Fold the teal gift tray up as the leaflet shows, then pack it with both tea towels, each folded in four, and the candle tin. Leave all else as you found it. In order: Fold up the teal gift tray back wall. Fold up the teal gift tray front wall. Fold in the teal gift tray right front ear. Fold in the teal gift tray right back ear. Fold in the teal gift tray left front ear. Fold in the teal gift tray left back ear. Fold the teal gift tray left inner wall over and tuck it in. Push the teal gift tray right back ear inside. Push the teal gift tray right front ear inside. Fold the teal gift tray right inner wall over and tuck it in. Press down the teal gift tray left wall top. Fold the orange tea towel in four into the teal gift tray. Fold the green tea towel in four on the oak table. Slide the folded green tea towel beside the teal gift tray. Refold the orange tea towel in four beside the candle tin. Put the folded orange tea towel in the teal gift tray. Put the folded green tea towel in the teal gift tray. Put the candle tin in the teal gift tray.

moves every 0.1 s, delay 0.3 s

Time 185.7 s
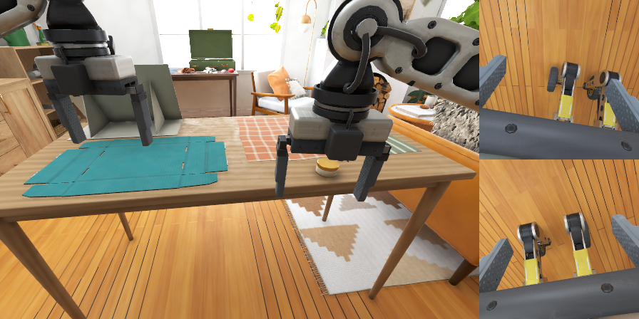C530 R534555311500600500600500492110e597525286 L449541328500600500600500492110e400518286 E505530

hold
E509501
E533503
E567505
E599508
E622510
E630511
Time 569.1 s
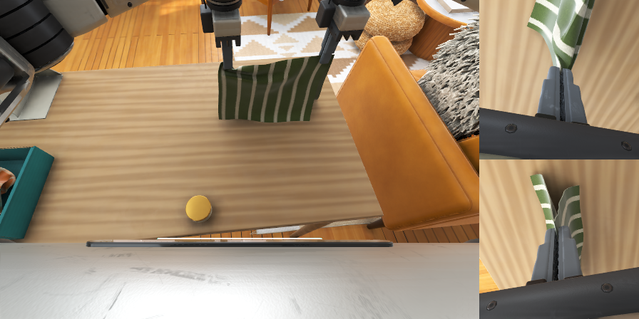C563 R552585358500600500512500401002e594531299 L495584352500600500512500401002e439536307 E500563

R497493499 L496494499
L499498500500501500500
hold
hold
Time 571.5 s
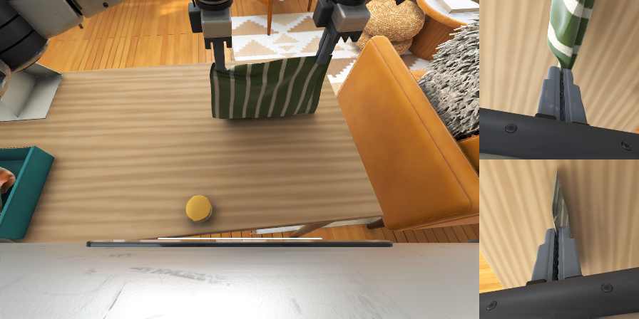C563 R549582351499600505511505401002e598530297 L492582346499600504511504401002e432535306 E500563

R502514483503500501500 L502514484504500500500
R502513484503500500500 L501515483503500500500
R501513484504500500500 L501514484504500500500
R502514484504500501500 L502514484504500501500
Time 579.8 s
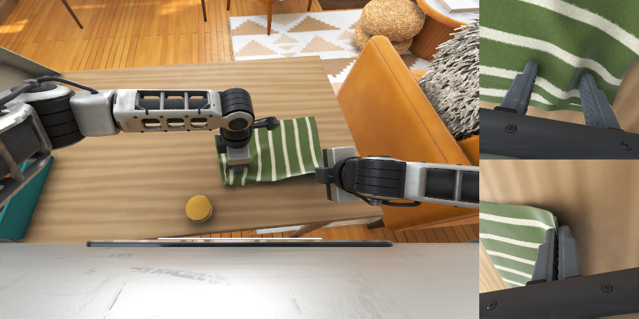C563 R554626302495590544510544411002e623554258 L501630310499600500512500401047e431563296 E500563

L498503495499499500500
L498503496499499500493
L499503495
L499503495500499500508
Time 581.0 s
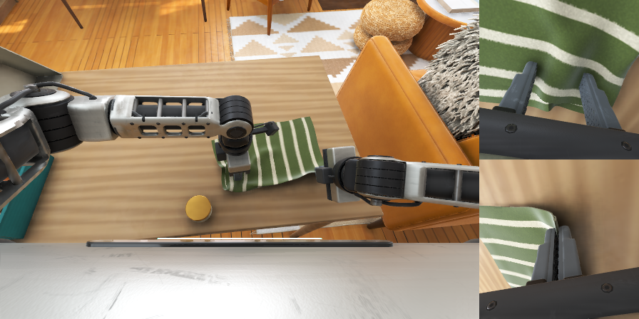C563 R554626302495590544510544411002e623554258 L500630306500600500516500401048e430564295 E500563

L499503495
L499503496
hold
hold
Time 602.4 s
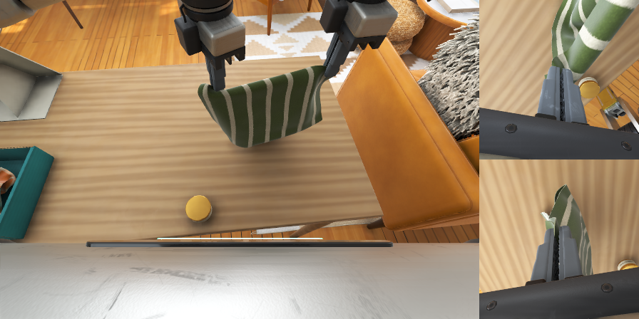C563 R545571330500600499515499401003e605531292 L492571321500600501548501412002e424530304 E500563

R498489498e500487500 L497489499500513500500e498495499
R498492498e501489499 L498492499500509500500
R500496499 L500496499500505500500
hold
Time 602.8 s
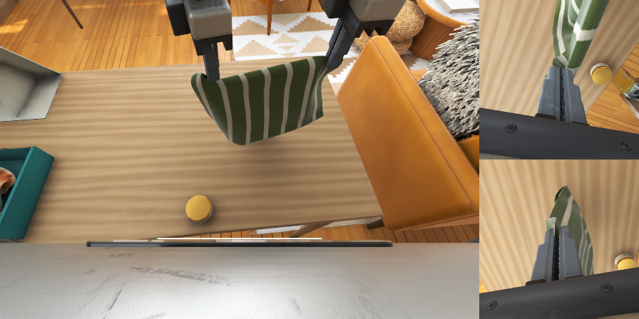C563 R544565329500600499514499401003e604526293 L491565320500600500525500403002e422524304 E500563

L500500500
R500500500
hold
hold
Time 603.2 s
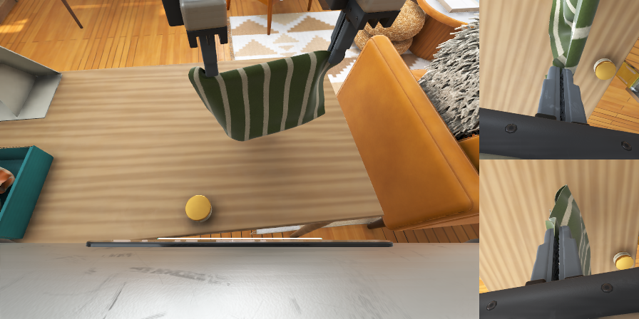C563 R544563328500600499514499401003e604522292 L491563320500600501519501402002e422523304 E500563

hold
hold
hold
R500506508 L500501509500495501500
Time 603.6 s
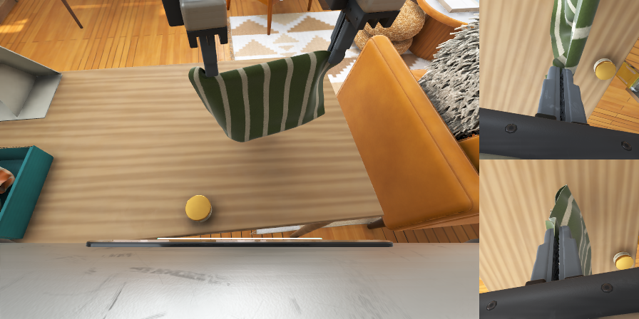C563 R544563328500600499514499401003e604522293 L491563320500600501519501402002e422523304 E500563

R499513515 L500502517500491501500
R499516519 L501503521500489500500
R499514519 L500503521500488500500
R499514519 L500503520500489500500
R498515518 L501503520501489500500
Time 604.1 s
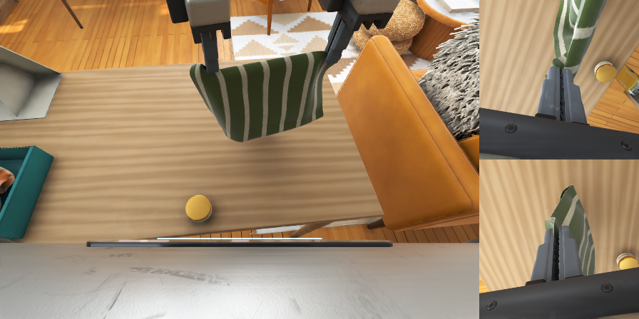C563 R543565332500600499514499401003e603523294 L491563324499600500526501403002e423523304 E500563

R498514518 L501503520501488500500
R498514518 L501504520500488500500
R499519516 L501508518500487500500
R500524514 L502513515501486500500
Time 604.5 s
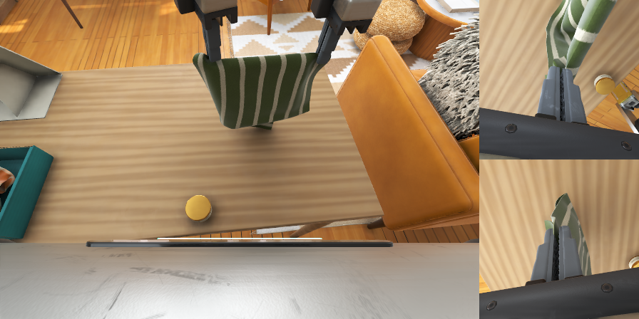C563 R543572340501600499514499401003e599526296 L491564333499600500542500409002e426523305 E500563

R500525513 L503515513501485500500e506504502
R499525513 L503515514500484500500e507502502
R499525512e495506501 L503515514500484500500e508505502
R500526510e492512503 L502516512501485500500
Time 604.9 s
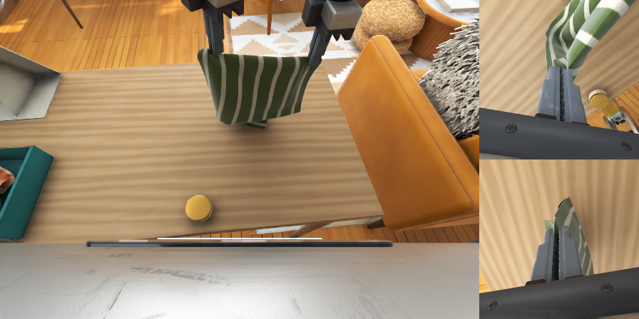C563 R542580347500600499514499401003e595529298 L492568341499600500559501420002e430524306 E500563

R501521505501501500500 L501516504502487500500
R500519497502502500500 L501516495502488500500
R501517493503503500500 L501516491502488500500
R501516492503502501500 L501517490502489499500
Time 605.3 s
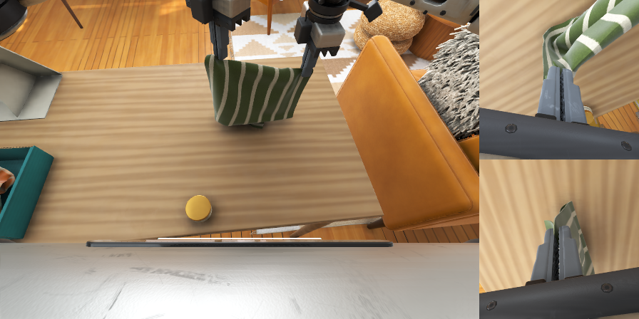C563 R542592352500600499514499401003e592534300 L493575346499600500577501436002e433527307 E500563

R502516489503502501500 L501517488503492499500
R502515486503503500500 L501515484503495500500
R502514485503503501500 L502514483503496500500
R501514486503503501500 L503515483503496500500
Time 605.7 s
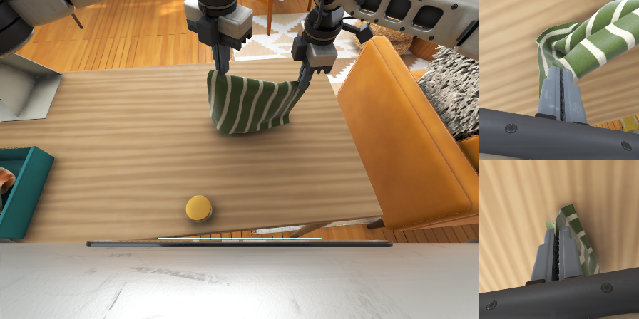C563 R542600350500600502511502401003e594538298 L493583343499600503587502450002e431531306 E500563

R501515486503503501500 L502515483503496500500
R501515486503503500500 L502514483504496500500
R502514485503503500500 L502515483504496500500
R502514485504503501500 L502515483503496500500
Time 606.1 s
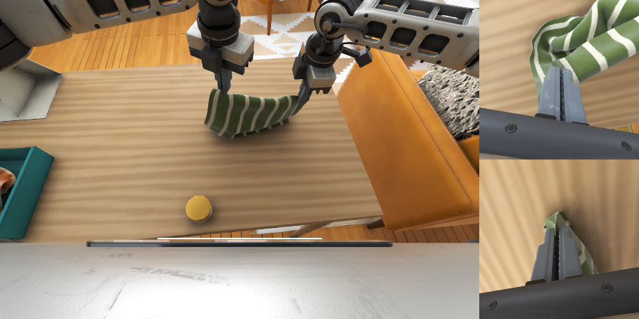C563 R543606344499600507507507400003e599541294 L494589336499600508590505457002e428535305 E500563

R501513486504503501500 L502515483503496500500
R501512487503503501500 L502515483503497500500
R501512487503503501500 L502516483503498500500e500505499
R502512487503503501500 L502516483503498500500e500505499
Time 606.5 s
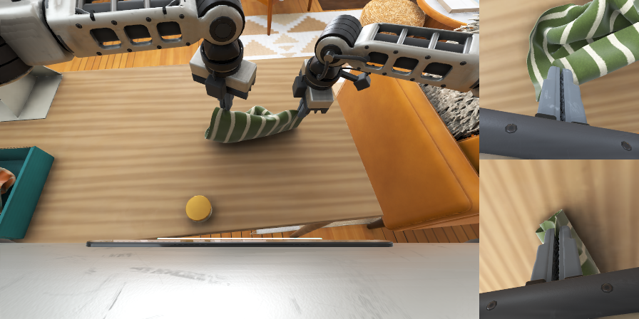C563 R544612337499599513502513401003e603544290 L495596329498599514592507462002e426539304 E500563

R502512487503502501500 L502515483504498500500
R502512487503502501500 L501515483504498500500
R501512487503503501500 L501516483503497500500
R501511487503503501500 L502516483503497500500
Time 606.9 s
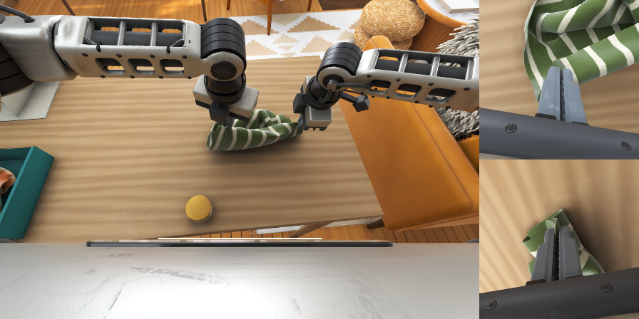C563 R544618332498598518497518402003e606547287 L496602322498598518594509466002e426542303 E500563

R501509488504503501500 L502515483503498500500
R501506489503503501500 L502514482503499500500
R501504490503503501500 L502514483503499500500
R502504490503503501500 L501514483503498500500
